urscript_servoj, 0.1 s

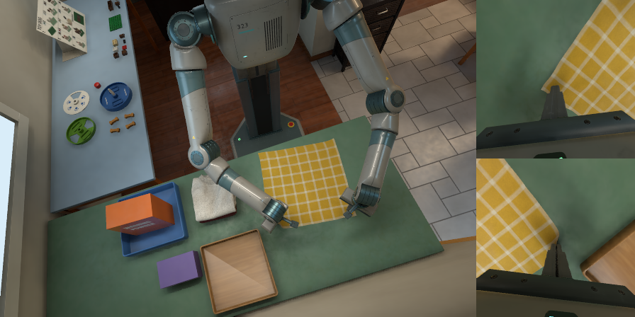R joints 46 14 -61 63 46 -83 1, 658 -120 24, 0 0 -100, 63 -77 0, 2. L joints 52 21 -70 57 58 -75 -17, 687 211 23, 0 0 -100, -78 -63 0, 0. Torso joints 896. Base. Camera 843 -139 1244, -40 -6 -91, 23 96 -16
servoj([0.8050, 0.2449, -1.0585, 1.0939, 0.7974, -1.4439, 0.0161]) # right
rq_move(251) # right
servoj([0.9112, 0.3708, -1.2220, 0.9951, 1.0125, -1.3074, -0.2992]) # left
rq_move(255) # left
set_torso([0.896])
set_base([0.000, 0.000, 0.0000])

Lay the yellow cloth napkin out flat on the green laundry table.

servoj([0.8095, 0.2459, -1.0557, 1.0966, 0.8028, -1.4541, 0.0155]) # right
rq_move(252) # right
servoj([0.9138, 0.3751, -1.2198, 1.0038, 1.0157, -1.3160, -0.2972]) # left
rq_move(250) # left
set_base([0.000, 0.000, -0.0001])
